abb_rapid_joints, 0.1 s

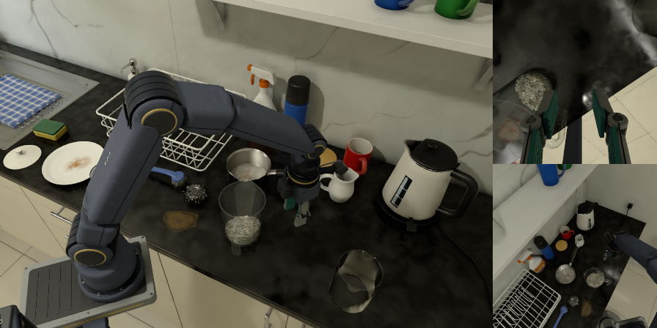R joints 11 25 13 102 -3 54 -3, 525 0 1032, 1 5 -100, 9 -100 -5, 38. Camera 257 -434 1700, 23 66 -72, 95 -32 1
MoveAbsJ [11.4,24.6,12.7,102.0,-3.2,53.7,-2.9], vmax, fine, tool0;
g_MoveTo 38.0;

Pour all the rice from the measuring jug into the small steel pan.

MoveAbsJ [10.6,19.6,16.6,110.0,-2.6,52.0,-9.7], vmax, fine, tool0;
